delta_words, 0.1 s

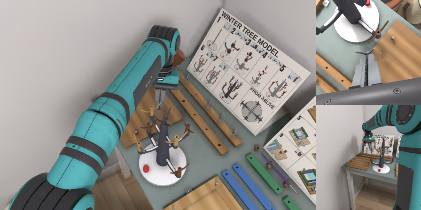R 7 767 554, -5 93 -36, -99 0 14, 3. Base. Camera 925, 0 81 58, 100 0 0

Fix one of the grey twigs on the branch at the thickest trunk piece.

R left 25 up 13 near 31 tipnear 1 cw 18 tipleft 1 close 3
